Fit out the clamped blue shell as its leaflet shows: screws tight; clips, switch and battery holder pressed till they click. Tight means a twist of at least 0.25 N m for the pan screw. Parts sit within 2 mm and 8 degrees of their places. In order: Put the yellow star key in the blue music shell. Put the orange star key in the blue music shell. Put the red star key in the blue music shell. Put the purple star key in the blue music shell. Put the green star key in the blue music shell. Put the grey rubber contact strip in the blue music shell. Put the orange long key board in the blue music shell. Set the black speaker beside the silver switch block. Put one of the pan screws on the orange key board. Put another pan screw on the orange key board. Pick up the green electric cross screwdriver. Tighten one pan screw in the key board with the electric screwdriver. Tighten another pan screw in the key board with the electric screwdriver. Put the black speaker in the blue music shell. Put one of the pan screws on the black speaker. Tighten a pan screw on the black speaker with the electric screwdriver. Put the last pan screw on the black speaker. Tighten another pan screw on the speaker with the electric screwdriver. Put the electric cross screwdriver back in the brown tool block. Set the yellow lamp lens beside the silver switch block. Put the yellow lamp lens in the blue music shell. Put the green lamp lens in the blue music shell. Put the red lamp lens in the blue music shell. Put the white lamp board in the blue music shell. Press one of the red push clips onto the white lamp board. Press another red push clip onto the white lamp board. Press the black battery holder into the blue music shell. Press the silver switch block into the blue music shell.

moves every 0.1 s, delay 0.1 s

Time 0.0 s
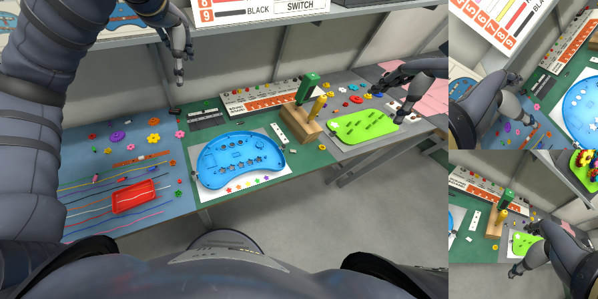C556 R602566328500600500506500600096t515488623i521606624m504606625r487607622l472604602e633524229 L475550342500600500494500400096t515512623i521394624m504394625r487393622l472396602e406546311 E503555

hold
E503490
E511465
E522432
E530407
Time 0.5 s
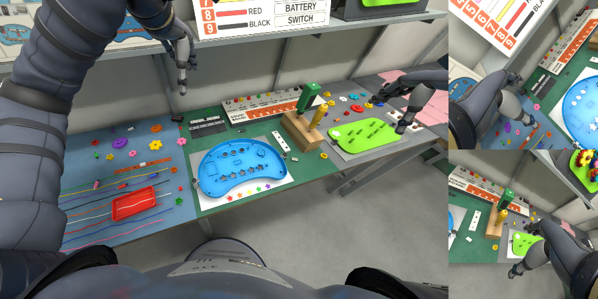C551 R605567324500600500508500600096t515488623i521606624m504606625r487607622l472604602e633526225 L477551341500600500492500400096t515512623i521394624m504394625r487393622l472396602e408548313 E505551

E532400
E527416
E517447
hold
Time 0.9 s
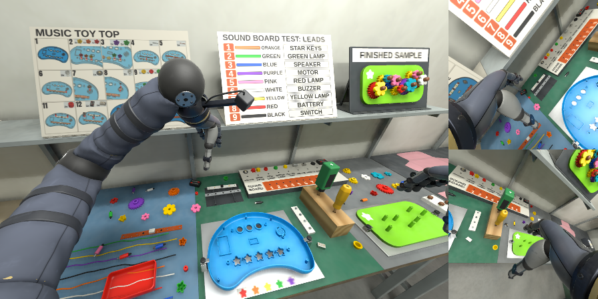C527 R617577306500600500522500598096t515488623i521606624m504606625r487607622l472604602e631536204 L493561340500600500478500402096t515512623i521394624m504394625r487393622l472396602e420557321 E512527

hold
hold
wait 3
E499503
E489521
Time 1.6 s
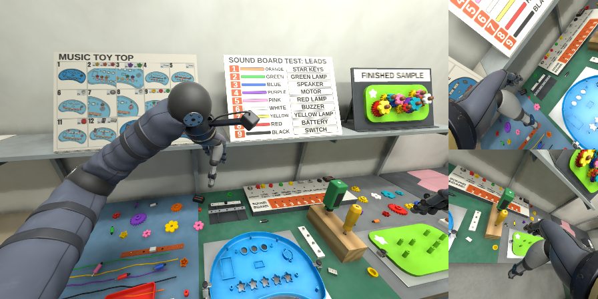C526 R617578304500600500523500597096t515488623i521606624m504606625r487607622l472604602e631537202 L494562340500600500477500403096t515512623i521394624m504394625r487393622l472396602e421558322 E513525

E473549
E458576
E453585
E461571
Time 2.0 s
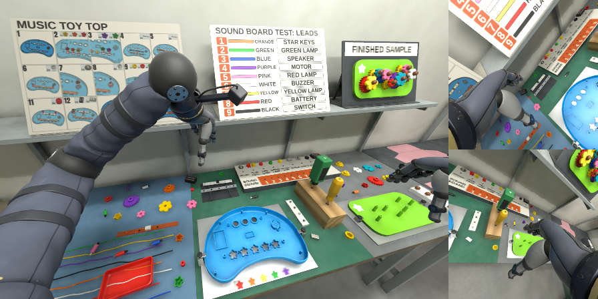C535 R610574315500600500514500599096t515488623i521606624m504606625r487607622l472604602e633533215 L484558340500600500486500401096t515512623i521394624m504394625r487393622l472396602e413554315 E508535

hold
hold
hold
hold
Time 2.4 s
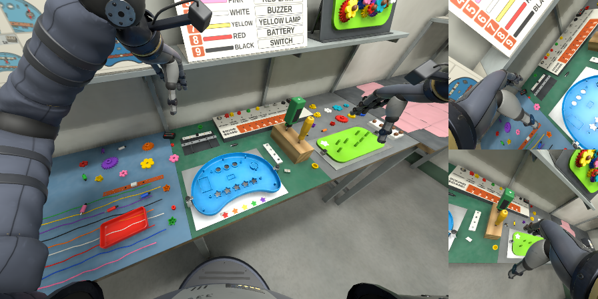C549 R597568331500600500501500600096t515488623i521606624m504606625r487607622l472604602e633527235 L469552339500600500499500400096t515512623i521394624m504394625r487393622l472396602e402549305 E500548

hold
hold
hold
L495501495e492496495
L488503490e481493488
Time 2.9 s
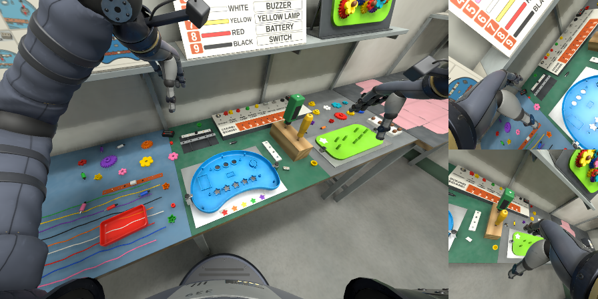C549 R597568332500600500500500600096t515488623i521606624m504606625r487607622l472604602e633527235 L468552338500600500500500400096t515512623i521394624m504394625r487393622l472396602e400548304 E500549

L480505485e471490480
L473507480e462489471
L464512477e454489459
L457519476e451500451
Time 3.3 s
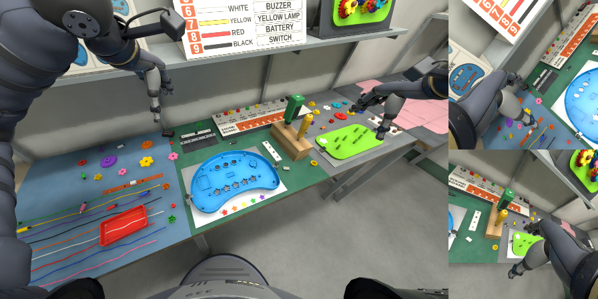C549 R597568332500600500500500600096t515488623i521606624m504606625r487607622l472604602e633527235 L459555332500600500500500400096t515512623i521394624m504394625r487393622l472396602e390544297 E500549

L455525480500501500500e456512449
L456530486
L457533493
L459535497
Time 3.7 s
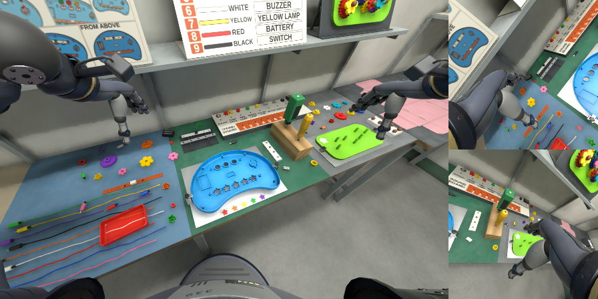C549 R597568332500600500500500600096t515488623i521606624m504606625r487607622l472604602e633527235 L440566324500600501499501400096t515512623i521394624m504394625r487393622l472396602e372548275 E500549

L461537500
L463538503500501500500
L464538505
R500500500 L464538505
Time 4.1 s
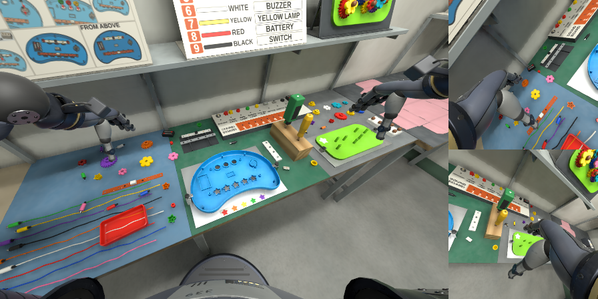C549 R597568332500600500500500600096t515488623i521606624m504606625r487607622l472604602e633527235 L421584325500600500498500400096t515512623i521394624m504394625r487393622l472396602e361554249 E500549

L463539505
L463539506
L467535505
L473529503500500500500
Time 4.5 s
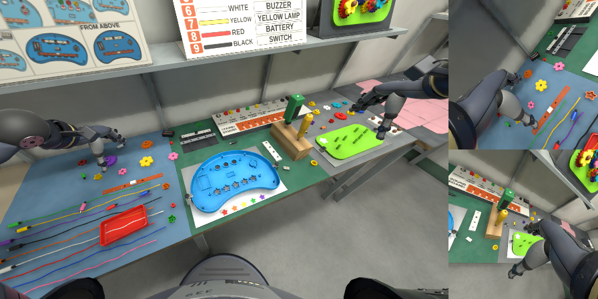C549 R597568332500600500500500600096t515488623i521606624m504606625r487607622l472604602e633527235 L406601327500600500498500400096t515512623i521394624m504394625r487393622l472396602e360553236 E500549

L479521502
L485515501
L491510501
L495506501
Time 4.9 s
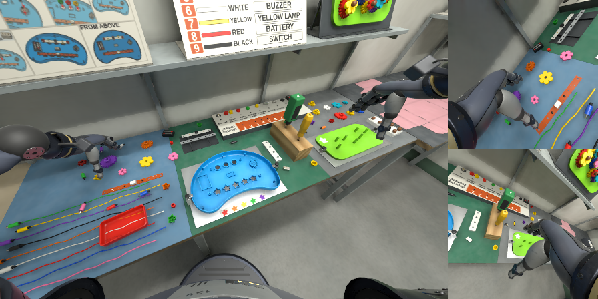C549 R597568332500600500500500600096t515488623i521606624m504606625r487607622l472604602e633527235 L399608328500600500498500400096t515512623i521394624m504394625r487393622l472396602e360552233 E500549

hold
hold
L500500500
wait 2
Lr500502500
Li501500500m501500500r500520501l501508504
Li502500500m502500500r501552487l503537506
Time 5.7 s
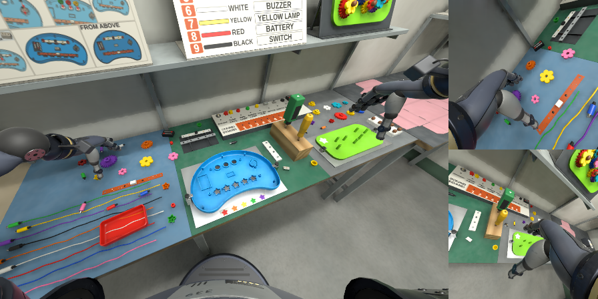C549 R597568332500600500500500600096t515488623i521606624m504606625r487607622l472604602e633527235 L399609328500600500498500400096t515512623i521394624m504394625r487394622l472396602e360552233 E500549

Lr502563457l507561486
Li502500500r502543447l506555457
Lr502515460l505528453
Lr501502486l501504471
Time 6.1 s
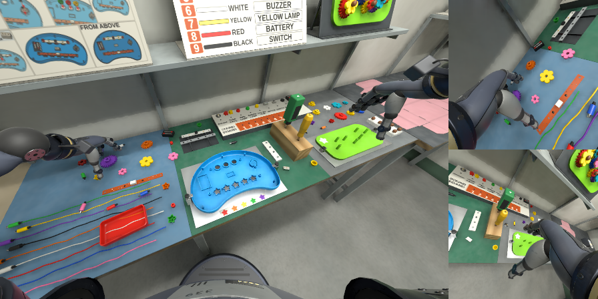C549 R597568332500600500500500600096t515488623i521606624m504606625r487607622l472604602e633527235 L399609328500600500498500400096t515512623i523394624m506394625r489459584l478457590e360552233 E500549

Lr500500498l500499491
L499500500t500496501i500507501m500504500r500500497l500499497
L494503499t500488501i500515501m500512500
L487507498t500489501i500514501m500512500l500500499
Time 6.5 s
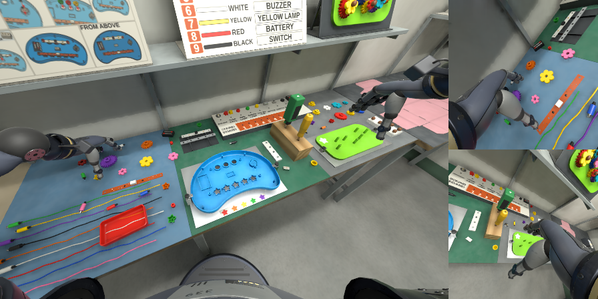C549 R597568332500600500500500600096t515488623i521606624m504606625r487607622l472604602e633527235 L398609328500600500498500400096t515512623i524396625m506394625r490460569l479461561e359552233 E500549

L479512497t500487500i500511500m500512500
L473516496500501500500t500488500i500511500m500512500
L473516496t500487500i500511500m500512500
L476515497t500487500i500511500m500512500
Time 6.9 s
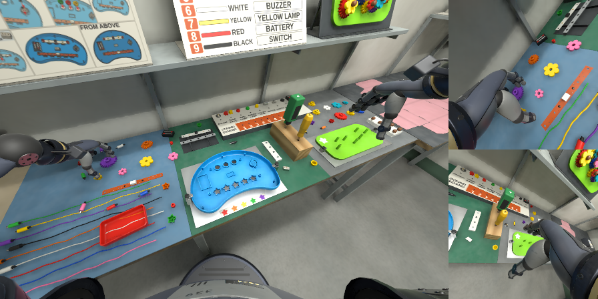C549 R597568332500600500500500600096t515488623i521606624m504606625r487607622l472604602e633527235 L390613327500600500497500400069t515496624i524413626m506410625r490460566l479461560e360550230 E500549

L475517497t500488500i500512500m500512500
L473520496t500490500i500511500m500512500
L477518496t500491500i500506500m501510500
L484515497t500498500i500504500m501505500
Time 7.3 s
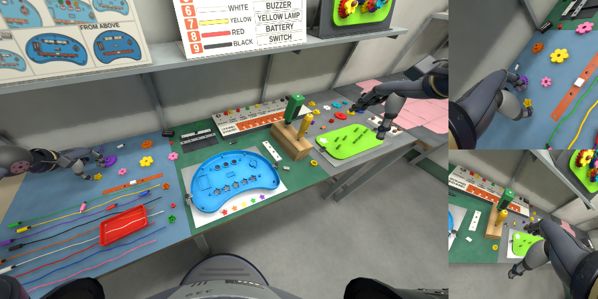C549 R597568332500600500500500600096t515488623i521606624m504606625r487607622l472604602e633527235 L378622326500600500497500400036t515480624i524430626m506427625r490460566l479461560e360549227 E500549

L492511499t500497500m500503500
L498507500i500503499m500502499
Lt501487497i499507498m499507498r500500498l500500498
Lt500497499i500501499m500502499r500500499l501500500
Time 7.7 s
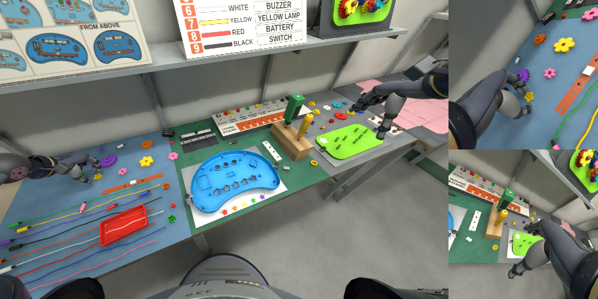C549 R597568332500600500500500600096t515488623i521606624m504606625r487607622l472604602e633527235 L375626325500600500497500400030t515477624i524432626m506431625r490460566l479461560e360549228 E500549

Lt500500501i500498501m500499501
Lt499505501r500500501l500500501
hold
Lt500501500i500499500m500499500
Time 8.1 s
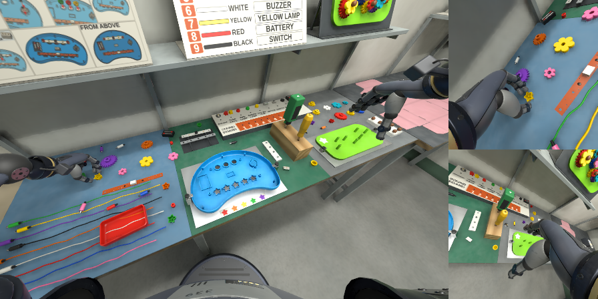C549 R597568332500600500500500600096t515488623i521606624m504606625r487607622l472604602e633527235 L375626325500600500497500400028t515475624i524432626m506432625r490460566l478461560e360549228 E500549

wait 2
L501501501500499500500
L502503503500497500500
L502506503
L501508501
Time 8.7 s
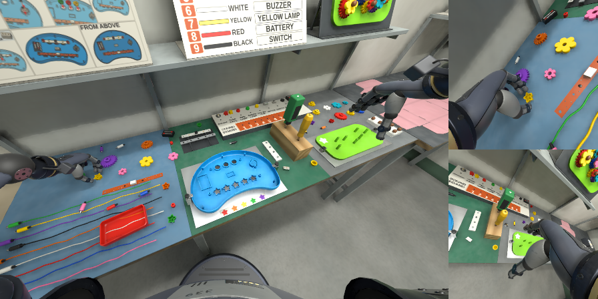C549 R597568332500600500500500600096t515488623i521606624m504606625r487607622l472604602e633527235 L376627326500600500499500400028t515475624i524432626m506432625r490460566l478461560e360550229 E500549

L500507500
L500505500
hold
hold
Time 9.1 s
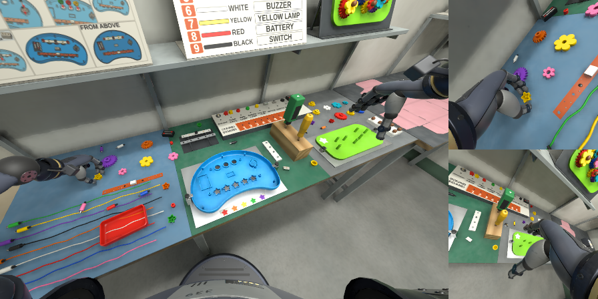C549 R597568332500600500500500600096t515488623i521606624m504606625r487607622l472604602e633527235 L376630326500600500499500400028t515475624i524432626m506432625r490460566l478461560e360550230 E500549

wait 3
Lt500495500i500506500m500505500
hold
Lt500495500i500506500m500505500
Lt500496500i500506500m500505500
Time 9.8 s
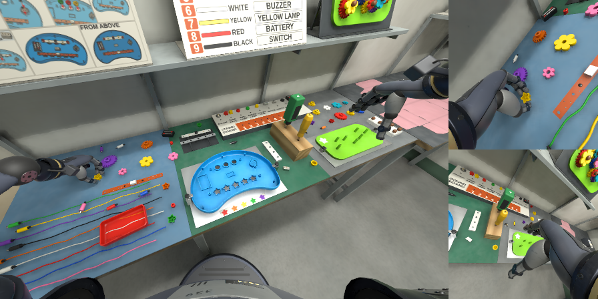C549 R597568332500600500500500600096t515488623i521606624m504606625r487607622l472604602e633527235 L376630326500600500499500400020t515471624i524436626m506436625r490460566l478461560e360550230 E500549

Lt500499500i500502500m500501500
Lt500496499i499502499m500501499r500500498l500500499
L499497500r500500497l501500497
L500490500500501500500t500493498i499504499m500503499
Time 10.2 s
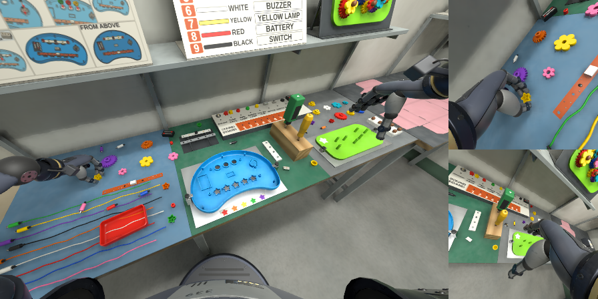C549 R597568332500600500500500600096t515488623i521606624m504606625r487607622l472604602e633527235 L376629326500600500499500400019t515471625i524438626m506437625r490460565l478461559e360550229 E500549

L505481500500504500500m500504499r500500497
L513474499500507500500r500499498l500499498
L525475497500511500500
L538480496500513500500
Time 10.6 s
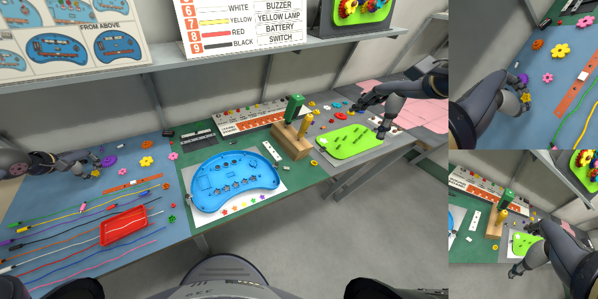C549 R597568332500600500500500600096t515488623i521606624m504606625r487607622l472604602e633527235 L381620326500600500489500401018t515471624i524438626m506437625r490459562l479460556e360548227 E500549

L547486495500515500500
L551491495500515499500
L552495495500515499500
L552497496500515500500
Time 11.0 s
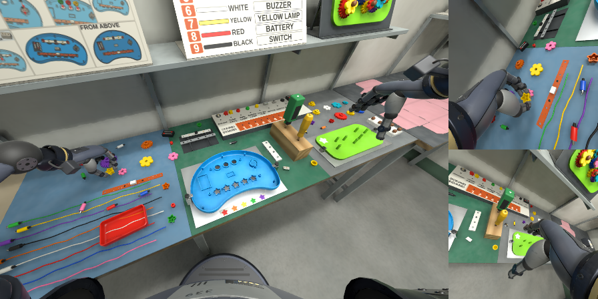C549 R597568332500600500500500600096t515488623i521606624m504606625r487607622l472604602e633527235 L399615324500600501471501404018t515471624i524438626m506437625r490459562l479460555e360549229 E500549

L551498496499515500500
L550499496499515500500
L551499496500515499500t501494499r500499499
L552499496500515499500
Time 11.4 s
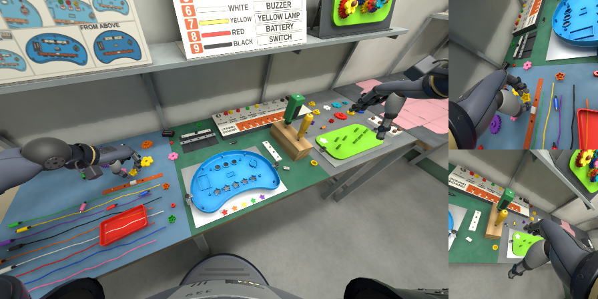C549 R597568332500600500500500600096t515488623i521606624m504606625r487607622l472604602e633527235 L424615321500600500448500415018t515471624i524438626m506437625r490459562l479460555e360556241 E500549

L552498497500515500500e506514537
L552497497500515500500
L552495497500514500500
L552496495500513499500
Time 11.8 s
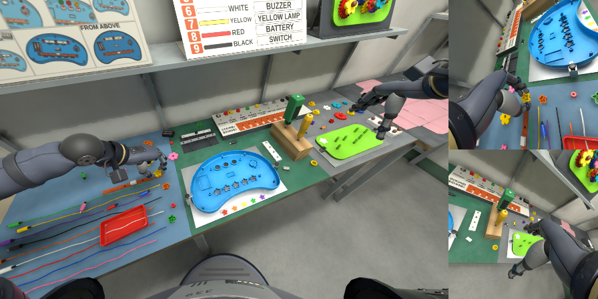C549 R597568332500600500500500600096t515488623i521606624m504606625r487607622l472604602e633527235 L447614320500600500430500428018t515471625i524438626m506438625r490458561l479460555e364563257 E500549

L551497496500510499500
L551499497500506500500
L552499497e529515547
L552499495e533513546
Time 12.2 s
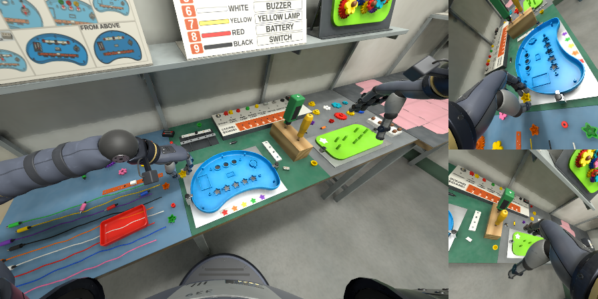C549 R597568332500600500500500600096t515488623i521606624m504606625r487607622l472604602e633527235 L466613319500600500423500436018t515471625i524438626m506438625r490458561l479460555e371568272 E500549

L552498494e538513544
L553497494e543512543
L552498495
L551501495
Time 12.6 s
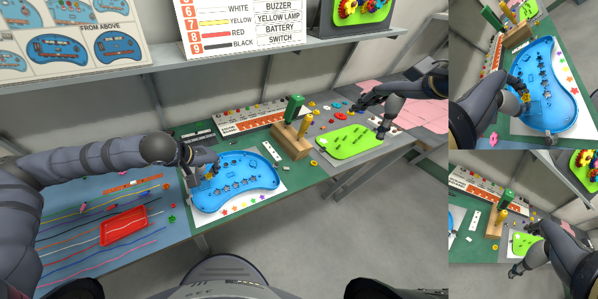C549 R597568332500600500500500600096t515488623i521606624m504606625r487607622l472604602e633527235 L489612316500600500423500436018t515471625i524438626m506438625r490458561l479460555e387574291 E500549

L546506496
L538512497
L527517498
L515518498
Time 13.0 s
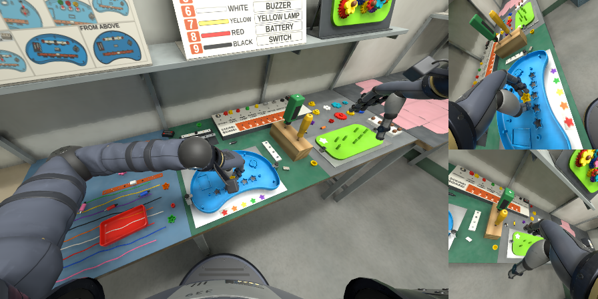C549 R597568332500600500500500600096t515488623i521606624m504606625r487607622l472604602e633527235 L508617315500600500423499436018t515471625i524438626m506438625r490458561l479460555e409580303 E500549

L506514499
L501509500
L500505500
hold
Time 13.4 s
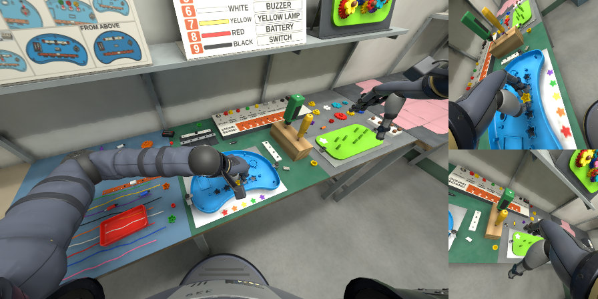C549 R597568332500600500500500600096t515488623i521606624m504606625r487607622l472604602e633527235 L510621314500600500423500436018t515471625i524438626m506438625r490458561l479460555e410583303 E500549

hold
L499500501
hold
hold
hold
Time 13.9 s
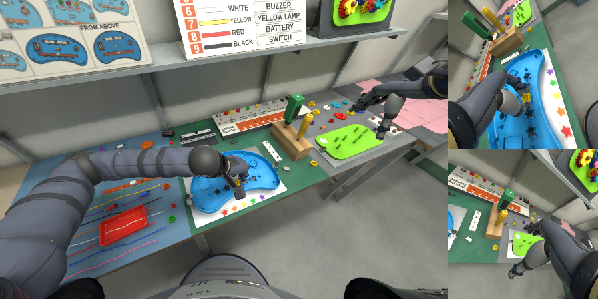C549 R597568332500600500500500600096t515488623i521606624m504606625r487607622l472604602e633527235 L509621315500600500423500436018t515471625i524438626m506438625r490458561l479460555e410583303 E500549

L499501502499500498500
L498502505498500497500
hold
L499500502500500499500
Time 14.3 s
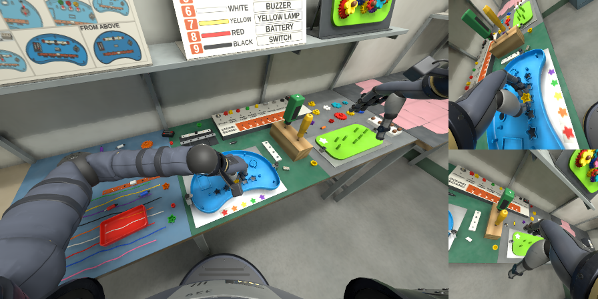C549 R597568332500600500500500600096t515488623i521606624m504606625r487607622l472604602e633527235 L509622316503600498424501436018t515471625i524438626m506438625r490458561l479460555e408584302 E500549

L500500500
hold
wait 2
L501500499499500500500
L502500498
